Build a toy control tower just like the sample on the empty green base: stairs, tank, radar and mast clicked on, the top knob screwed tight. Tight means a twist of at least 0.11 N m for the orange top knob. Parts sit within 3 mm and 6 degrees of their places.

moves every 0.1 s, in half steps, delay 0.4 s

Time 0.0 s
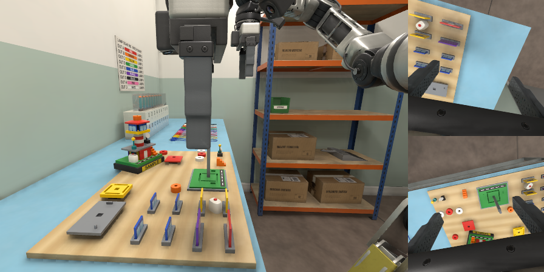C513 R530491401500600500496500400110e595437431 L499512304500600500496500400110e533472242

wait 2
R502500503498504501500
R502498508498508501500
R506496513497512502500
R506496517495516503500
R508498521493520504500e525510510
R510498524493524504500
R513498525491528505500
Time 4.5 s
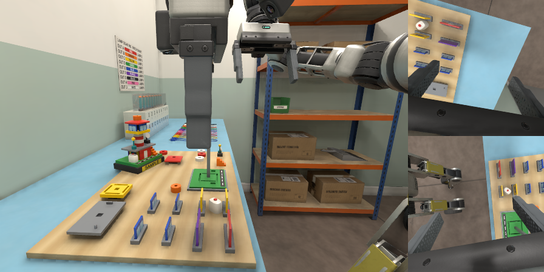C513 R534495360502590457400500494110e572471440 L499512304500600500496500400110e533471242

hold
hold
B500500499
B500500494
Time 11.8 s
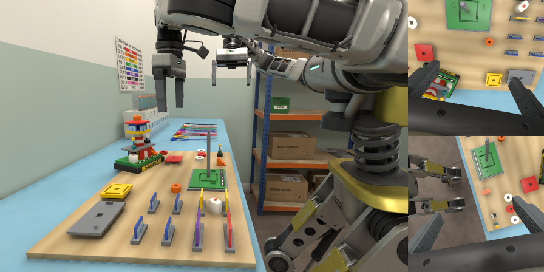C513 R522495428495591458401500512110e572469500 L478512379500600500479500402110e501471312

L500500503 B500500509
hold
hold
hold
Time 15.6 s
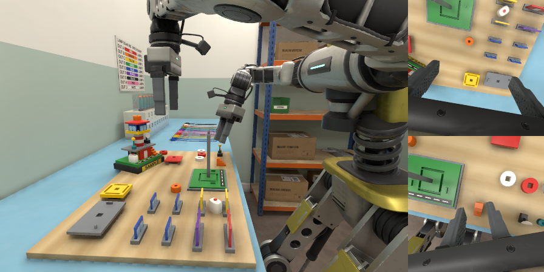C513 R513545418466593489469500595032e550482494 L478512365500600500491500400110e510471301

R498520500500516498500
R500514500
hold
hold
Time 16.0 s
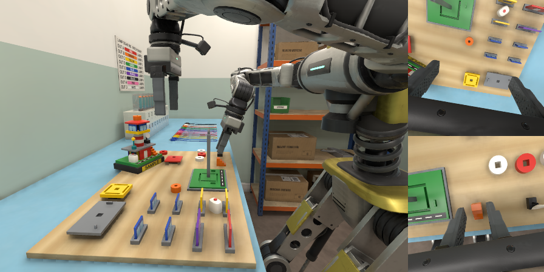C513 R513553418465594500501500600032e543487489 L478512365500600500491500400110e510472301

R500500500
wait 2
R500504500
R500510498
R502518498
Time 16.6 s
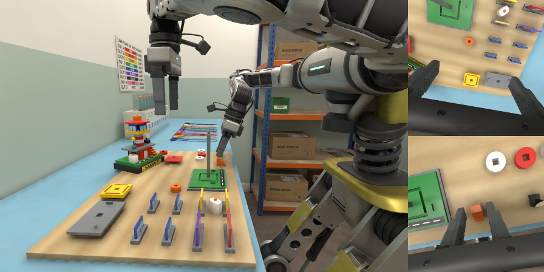C513 R513555418466594502505500600032e541489487 L478512365500600500491500400110e510472301

R502526500
R502528500500502502500
R504526498
R502520498
R500512498
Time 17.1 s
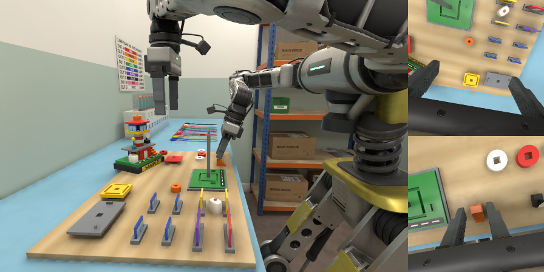C513 R513558418466594502505500600032e541490487 L478512365500600500491500400110e510472301

R500504500
R500502500
hold
R500500500500500500468
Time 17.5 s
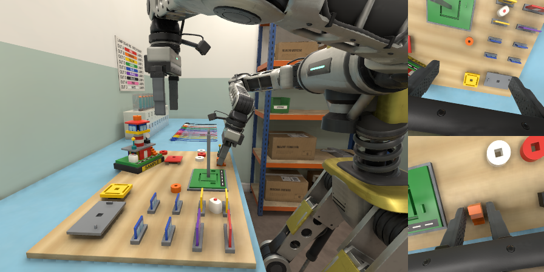C513 R513563418466594502506500600032e540494486 L478512365500600500491500400110e510472301

hold
hold
hold
hold
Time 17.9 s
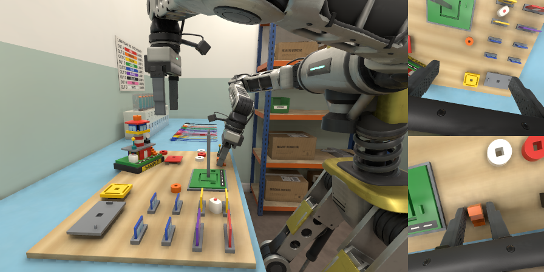C513 R513564418465594502506500600032e540494486 L478512365500600500491500400110e510472301

R500496500
R498492498
R497484490
R493474479
R489468461e466482468
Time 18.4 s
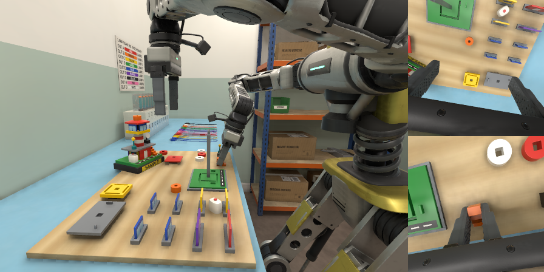C513 R513564418465594502506500600018e540494486 L478512365500600500491500400110e510472301

R483470446e453482450
R480482436
R478494436
R482506450
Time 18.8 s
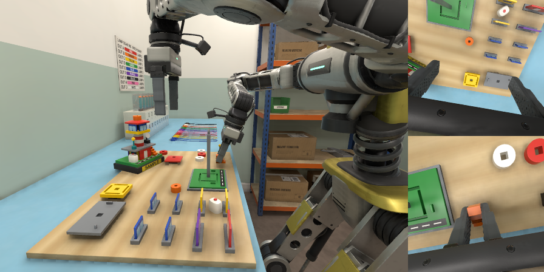C513 R512559414465594502506500600018e539493484 L478512365500600500491500400110e510472301

R488510465
R494510485498498500500
R499508496
R500506502500500500500
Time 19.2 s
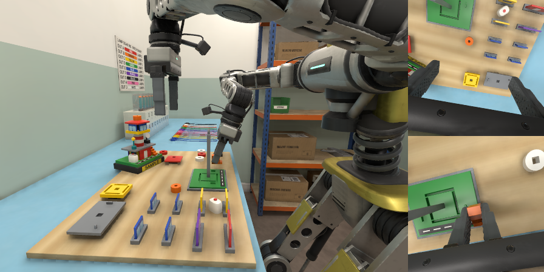C513 R507556401466594502506500600018e528491472 L478512365500600500491500400110e510471301

hold
hold
hold
hold
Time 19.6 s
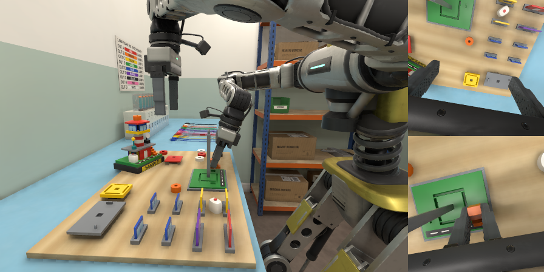C513 R506558398466594501506500600018e526493468 L478512365500600500491500400110e510471301

R500502500
R502504498
R502506498
R500508498
R500508498
R502506500
R502506502
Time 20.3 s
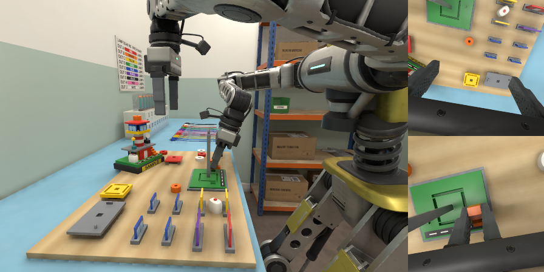C513 R507559398466594502506500600018e526493468 L478512365500600500491500400110e510471301

R500508502
R500508502
R500508502
R500508502
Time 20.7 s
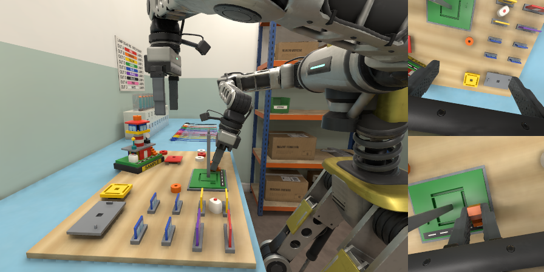C513 R507561398466594502506500600018e526494467 L478512365500600500491500400110e510471301

R500508500
hold
R500504500
R500500498
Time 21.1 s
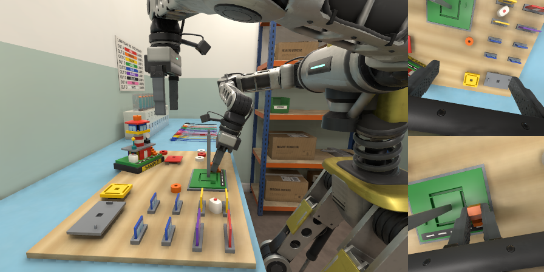C513 R507562398465594502506500600018e526495467 L479512365500600500491500400110e510471301

R500496498
R500492498
R500492500
R500494500
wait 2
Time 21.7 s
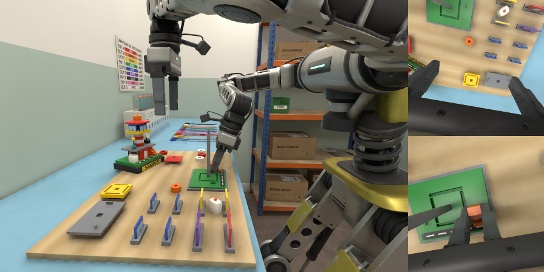C513 R507561398466594502506500600018e526495467 L478512365500600500491500400110e510471301

hold
R500500500 L499498494500494498500
R500502500 L500494488500486498500
R500504500 L501486478499474496500
R502506500 L502482469501464494500
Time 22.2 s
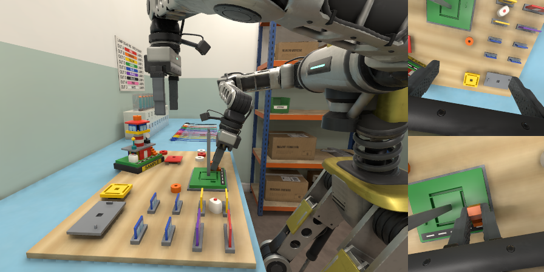C513 R507560398466594502506500600018e526494467 L478512365500600500491500400110e510471301

R502506500 L501482462503456492500
R500506500500500500514 L500482456503452490500e514488468
R500504500500500500508 L500484454503450492500e518486463
L502486453503450492500
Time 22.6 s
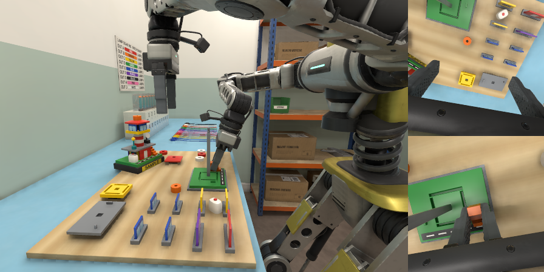C513 R507561398466594502506500600018e526495467 L479511362502600500503500400110e510471300

R502498500 L502490451503450492500
R502494500e498490498 L500496450505450491500
R502488500 L500498450507450493500
R504484499 L500500452507450493500
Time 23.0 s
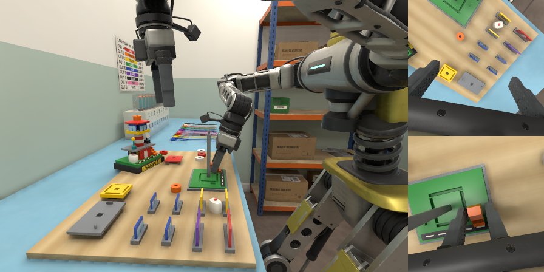C513 R507562398465594502506500600026e526495467 L479507353508600504538501407110e514469292

R504482499 L498502450507450493500
R506482499 L496506450507452495500
R511480495500492500500 L496508456508456497500
R517478490500482502500 L499510464506460497500
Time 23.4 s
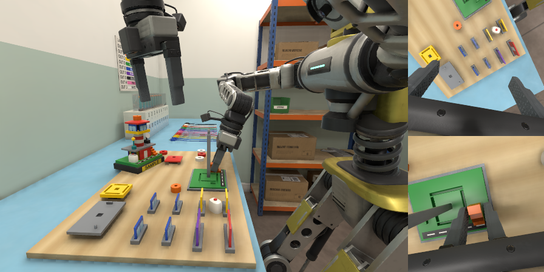C513 R507561398465594502506500600026e526494467 L479505342511599512570501429110e518470282

R525480479501470506500 L501508476504470498500
R532480468499460508500 L502506486504482498500
R533482457497454508500
R528484448497448510500e490484483 L500502500500498500500
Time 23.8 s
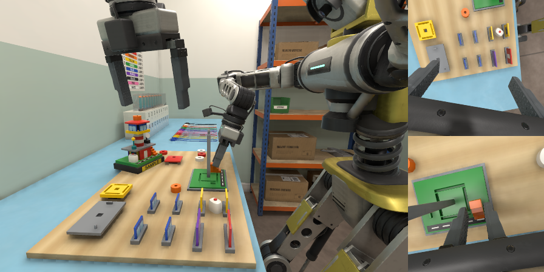C513 R509556397465594501503500600026e525492467 L478506331509597521591501459110e525473273

R517484441497446510500
R508484438495448509492
R500486436493448507500
R494488434493446507500
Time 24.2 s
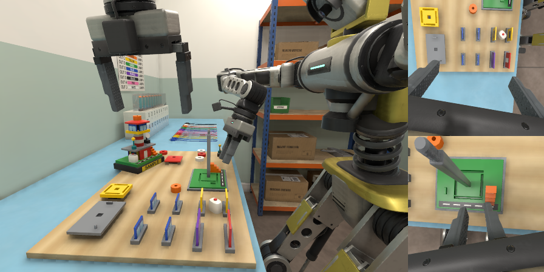C513 R515552390461592490475500597026e525490466 L478508327506597525597500474110e528474269

R488490435491446507500e495488489
R486492439491448507500e495488491
R486496441491448505500e495492489
R486500441491446505500e494492485 Le500498500
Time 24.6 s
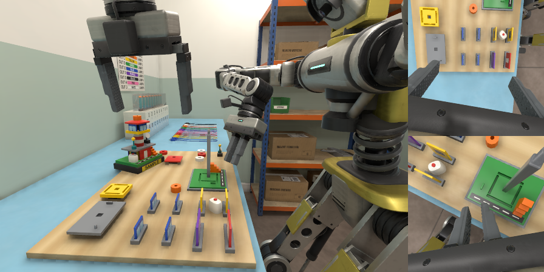C513 R517549377463588471438500579018e522487462 L478508327506597525597500474110e528474269

R487506443490448503500e491496479 Le502500500
R489510445490450503500e490500473 Le500502500
R490512455490460503500 L500498500
R494518469492472501500
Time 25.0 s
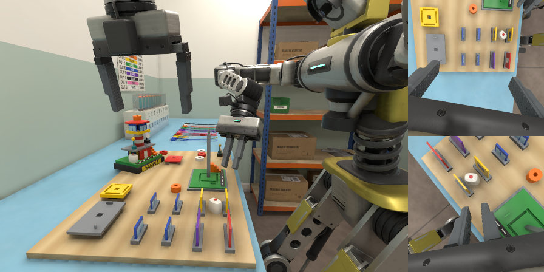C513 R515547363474584453412500548018e521485459 L478508328506597525597500474110e528474269

R496516484496484501500
R497510494498492500500
hold
R500502500
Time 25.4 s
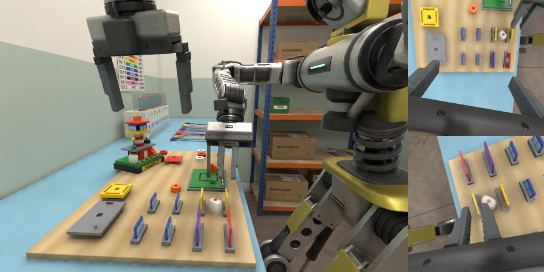C513 R512549351492580441401500514018e519485453 L478508327506597525597500474110e528474269

hold
hold
R500504500
R502510500
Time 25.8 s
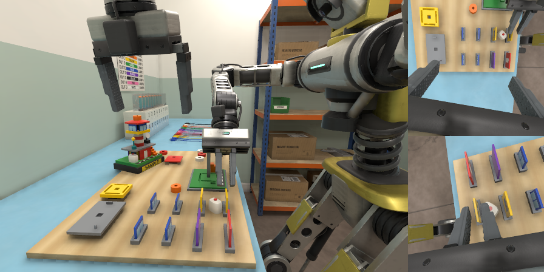C513 R512551349497579438400500505018e519487452 L478508327506597525597500474110e528474269

R504518499
R504524499
R502520498
R500514498500500500482
hold
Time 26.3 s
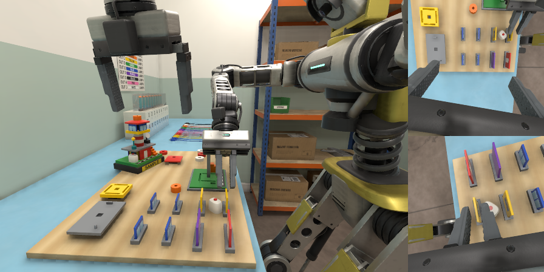C513 R512553349497579438400500506018e519488451 L478508327506597525597500474110e528474269

hold
hold
hold
R500498500
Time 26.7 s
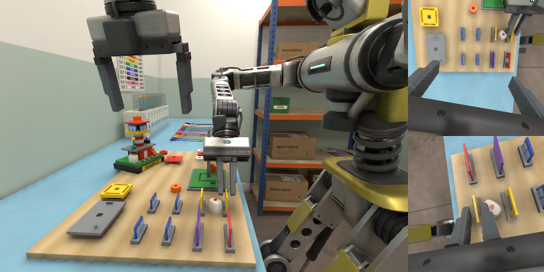C513 R512557348497579438400500505003e518490451 L478508327506597525597500474110e528474269

R500494502
R500490502
R502484500
R502472500500498500500
R500460502500494500500
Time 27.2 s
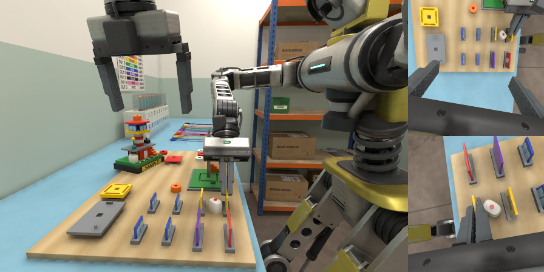C513 R512556348497579438400500506003e518491451 L478508327506597525597500474110e528474269

R495450507502484500500
R488442516502474500500
R481440527500462500500
R474444536500452500500
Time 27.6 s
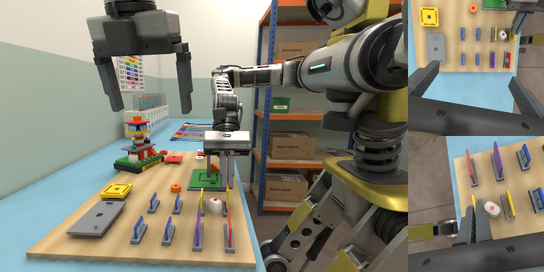C513 R512552349497579438400500504003e519488451 L478508327506597525597500474110e528474269

R470452546500446500500
R467458555500444500500
R463472559500446500500
R461486561500446500500
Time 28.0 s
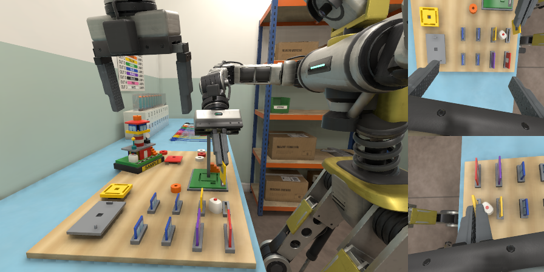C513 R509539353511579440402500482003e520484455 L478508327506597525597500474110e528474269

R464498565500444500500
R466506567500444500500
R468516569502446500500
R470526568502446502500
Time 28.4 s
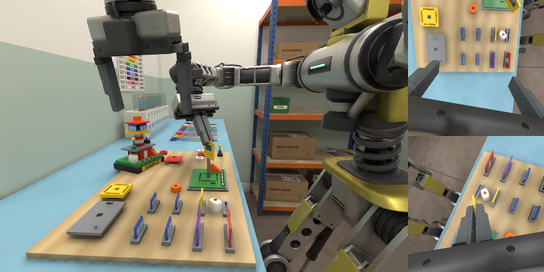C513 R501531366534579449417500444003e520487456 L478508327506597525597500474110e528474269

R480536565502446502500
R491546560502446500500
R508554547502450502500
R522554531502458502500
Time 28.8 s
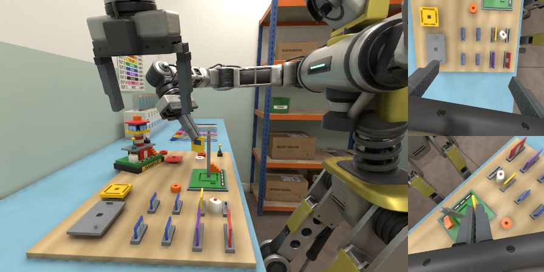C513 R494532381553578467447500415003e518489449 L478508327506597525597500474110e528474269

R532550516502472502500
R537544505500484500500
R534536502500492500500
R526528501e504504518
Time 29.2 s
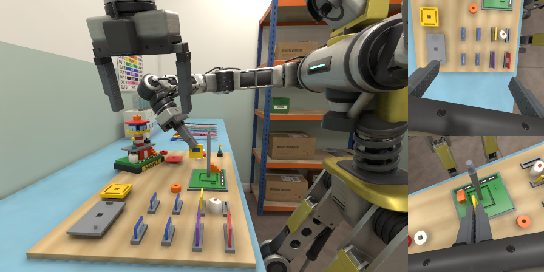C513 R494542392561579489483500401003e517492443 L478508327506597525597500474110e528474269

R514518502e501502510
R506510501
hold
hold
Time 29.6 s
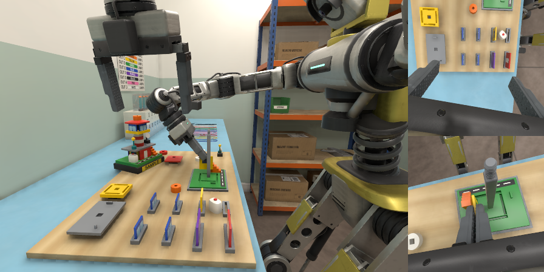C513 R502551393562579497495500400003e518496445 L478508327506597525597500474110e528474269

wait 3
R500502500
R502504500
R502504500
R500504502
R500506502
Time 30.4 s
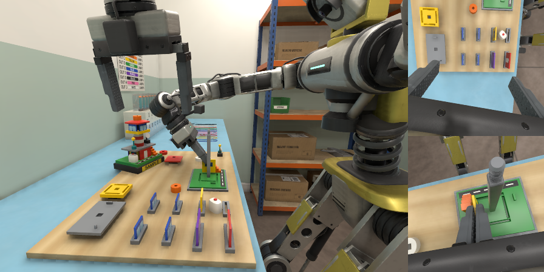C513 R503553394562579496494500400003e518497447 L478508327506597525597500474110e528474269

R500508500
R500508500
R502508500
R500504500
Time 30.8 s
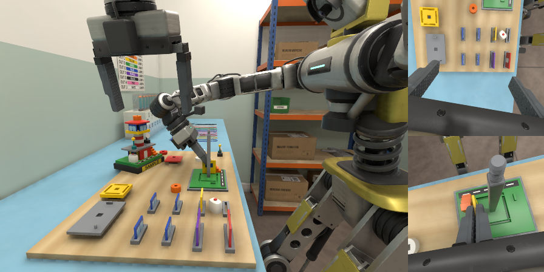C513 R503554394562579496494500400003e518497447 L478508327506597525597500474110e528474269

R500502500
hold
hold
R500500500500500500514 L509500509500494500500
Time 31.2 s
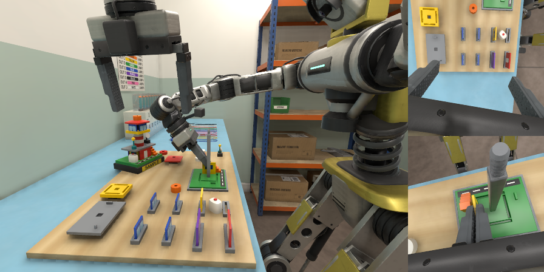C513 R503556394562579496494500400003e518498447 L478508327506597525597500474110e528474269

R500500500500500500505 L523502519500486500500
R496496501 L540510531500476500500e516494486
R494492501500500500504 L553524540502466500500
R490484501 L560542547502458500500
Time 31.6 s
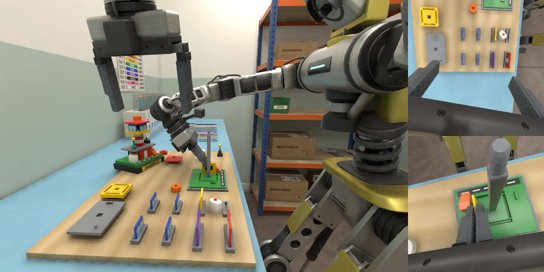C513 R503556394562579496494500400003e518498447 L478508327506597525597500474110e528474269

R484478502 L562558546502454500460
R485474506500506502500 L556570541502454500460
R488472516500514502500 L546576532502452500460
R494470529500528502500 L536586530502452500460
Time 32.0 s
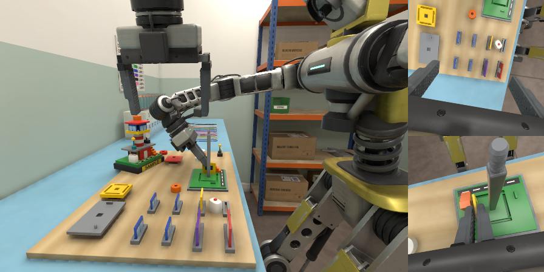C513 R503555394562579496494500400006e518498446 L487510334502597526600501492110e531474266

R503468540501538504500 L530594526502452500467
R508472549501546504500 L525596521500454500500e483528510
R511478553502550504500 L522594515500456500500e480530515
R511480555502550504500 L517580510502464500500e486530514
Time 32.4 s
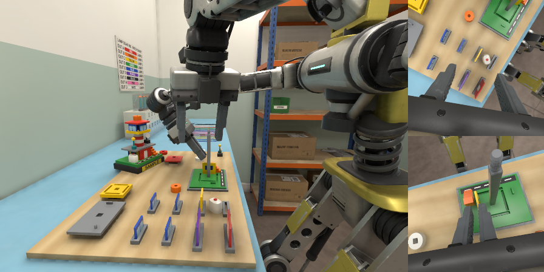C513 R499550396561579493489500401010e518495448 L499525343492596525596501527062e533478263

R511480555502550504500 L513562504502474500500
R513482557502552504500 L506538501500484500500
R516486559502552504500 L502520500
R514488559502550504500
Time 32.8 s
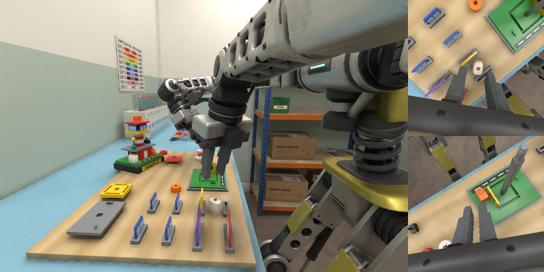C513 R501544406553581475457500410010e526492467 L505547348484596521581501559029e530484266

R511490557504550501500
R511494557504550501500
R511498557504550501500 L500500500
R511502553504546501500
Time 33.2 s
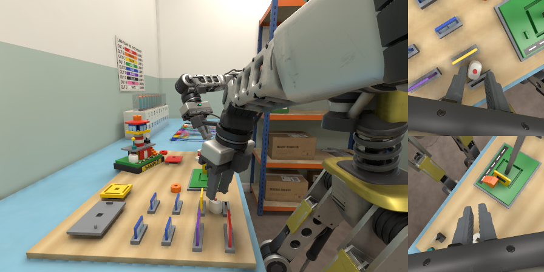C513 R504540418536584459425500434010e540490486 L506556348481596520573500569029e528489268

R510506547504540501500
R508508533502530500500
R507506519502518500500
R503504508502508500500
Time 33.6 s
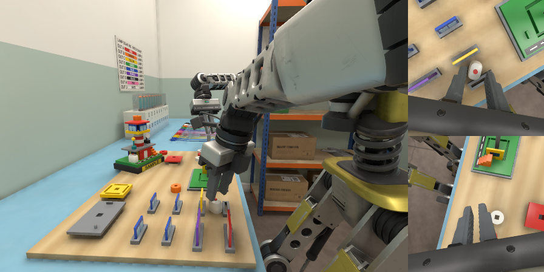C513 R507538431517585451406500467010e557488498 L506556348481596520573500569029e528489267

R500502502
hold
hold
L500502500
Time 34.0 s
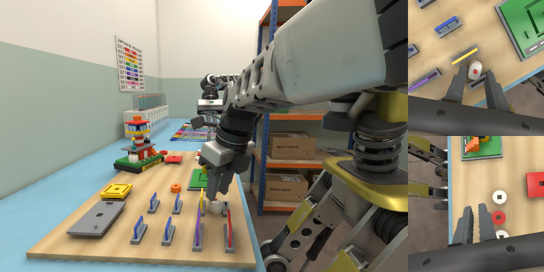C513 R508540439505587450400500490010e568488502 L506556348481596520573500569029e528489267

L500506498
L500512498500502500500
L500518500500504500500
L498520500500504500500
L498518498500504500500
